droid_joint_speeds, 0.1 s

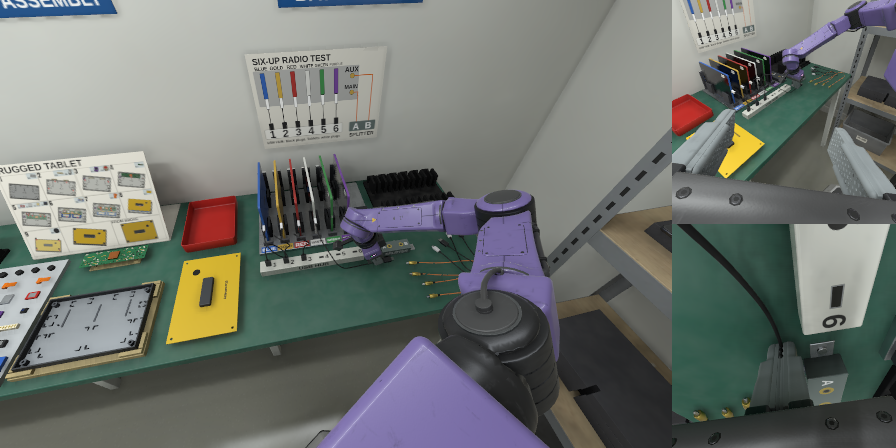R joints 56 75 93 95 35 95 -61, 399 -498 817, -18 -33 -93, 87 -49 1, 2. L joints 149 108 40 127 -14 -76 128, 383 217 1187, 13 -95 -29, -98 -8 -18, 94. Torso joints 818. Base. Head -42 47. Camera 109 -54 1534, 50 -46 -73, -67 -74 0

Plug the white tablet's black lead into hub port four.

[-0.03, 0.08, -0.04, 0.22, -0.04, 0.00, 0.15, 1.00, 0.00, -0.01, -0.01, 0.00, 0.00, 0.01, 0.00, 0.00, 0.000, 0.000, 0.000, 0.00, 0.00, 0.00]
